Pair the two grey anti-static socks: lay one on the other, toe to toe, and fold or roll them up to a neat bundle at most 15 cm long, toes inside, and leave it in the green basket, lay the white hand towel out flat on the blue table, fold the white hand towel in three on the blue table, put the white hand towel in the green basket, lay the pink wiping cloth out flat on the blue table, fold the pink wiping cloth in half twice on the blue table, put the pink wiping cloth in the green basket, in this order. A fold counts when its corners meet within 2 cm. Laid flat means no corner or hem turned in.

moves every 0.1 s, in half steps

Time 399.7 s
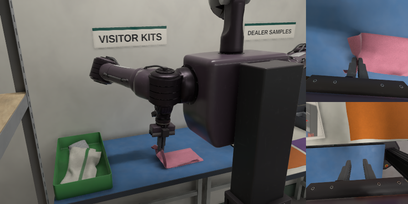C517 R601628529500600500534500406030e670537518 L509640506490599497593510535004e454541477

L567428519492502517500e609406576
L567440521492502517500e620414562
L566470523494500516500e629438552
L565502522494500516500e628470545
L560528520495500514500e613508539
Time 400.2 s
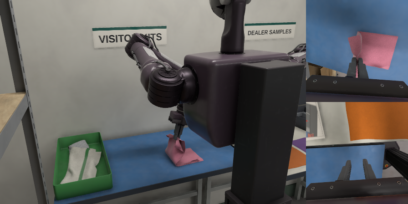C517 R601628529500600500534500406030e670537518 L528632512474596490590528533004e487521494

L554544518496500513500e599536534
L543544512496502510500e579540524
L530532509499502507500
L514516502
L504504498
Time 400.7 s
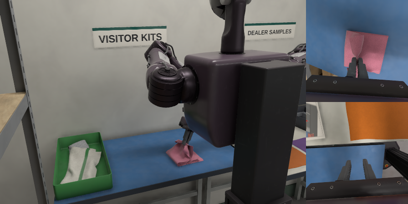C517 R601628529500600500534500406030e670537518 L537641515467594488588535532004e506529499

L499500499500500500500
hold
hold
L500498497
hold
hold
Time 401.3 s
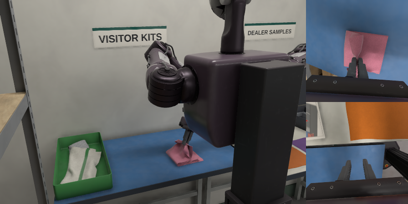C517 R601628529500600500534500406030e670537518 L537641515467594488588535532004e506529499

Le492516503
Le485528505
L499502499e490530505
L504512501e510520504
L510524501500500503500e528516505
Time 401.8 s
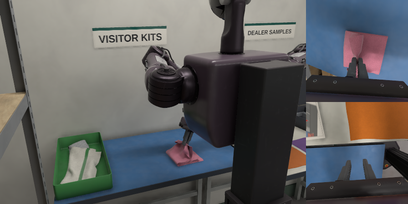C517 R601628529500600500534500406030e670537518 L537642516468594488588535532004e504535500

L516534504
L517538505
L517536505e521542503
L514534505e513548504
L510528501e511538502
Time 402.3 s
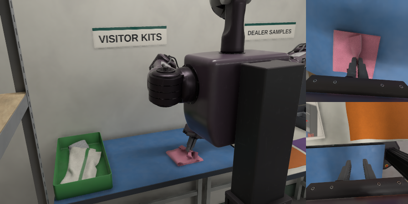C517 R601628529500600500534500406030e670537518 L542652518467593488588536532004e511544501

L507518498500500500510e510528501
L504508498500500500506
hold
hold
hold
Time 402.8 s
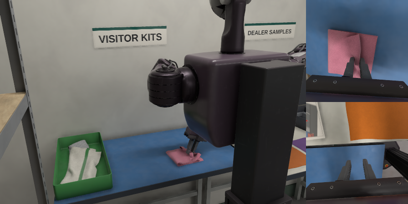C517 R601628529500600500534500406030e670537518 L543655518467593488588536532014e512548501

L499498499
hold
hold
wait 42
L499500499501500499503
L501500499505500486500
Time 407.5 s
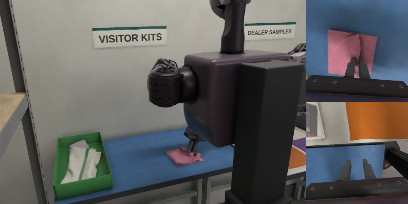C517 R601628529500600500534500406030e670537518 L543655518468594488588534532010e511547501

L504500498510500474515
L507500501510500471500
L511502502512500470504
L510502501512500470500
L508498500510500471500
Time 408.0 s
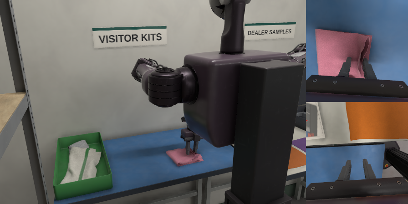C517 R601628529500600500534500406030e670537518 L546655519496600499594505535030e492546499

L511494502508500477500
L517492505505500486500
L520492505
L520496505
L519502504
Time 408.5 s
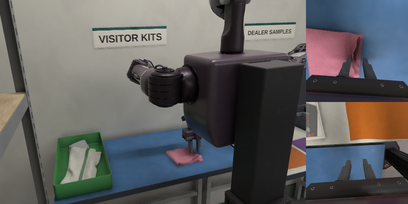C517 R601628529500600500534500406030e670537517 L551654521504600502594495534030e487547498

L514506502
L511508502501500499500
L510510501
L504508498
L501500499
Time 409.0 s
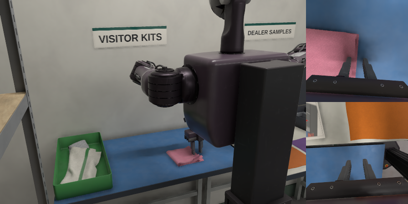C517 R601628529500600500534500406030e670537518 L553656522505600502594495534030e490549499

L499486499
L497468497500500500500
L493448496497500506500
L491442492496498510540
L492462488497488506540
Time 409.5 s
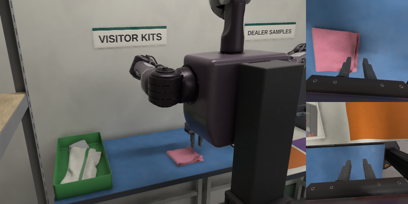C517 R601628529500600500534500406030e670537518 L552645521501600501593499536030e490543499

L492486485499476501540
L488498481500464500540e487504496
L488498478500456500540
L489498474500452500540
L489498471500450500527
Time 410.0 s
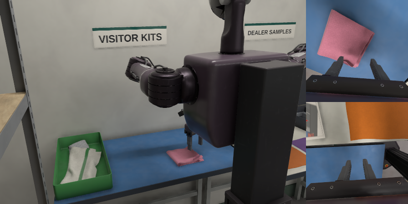C517 R601628529500600500534500406030e670537518 L549645515500600500572500569077e485544497

L488498472500450500500
L489498474500452500500
L486498474500452500500
L486498474500450500500e484506494
L488498472500450500500e491488498
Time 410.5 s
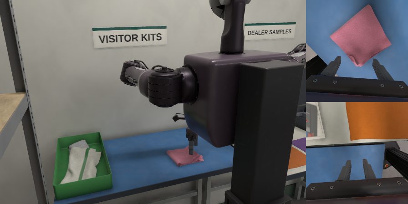C517 R601628529500600500534500406030e670537518 L546644508500600500532500595082e480548495

L488498472500450500500e491488498
L488498472500450500500e488502495
L489496474500450500500e484506494
L488496475500452500500e491492498
Re499494501 L488498475500454500500e493486496
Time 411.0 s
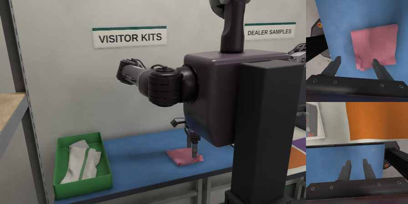C517 R601628529500600500534500406030e670537518 L543644502500600501485499599082e477546494

L491500478499464499500e493498496
L494498483499474499500
L497498492500486500500
L498500496
hold
hold
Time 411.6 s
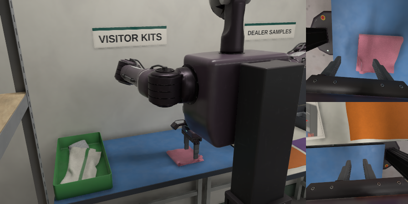C517 R601628529500600500534500406030e670536518 L542644499500600500469500595082e475546493

hold
hold
L497498497
hold
hold
L501498499500500500460
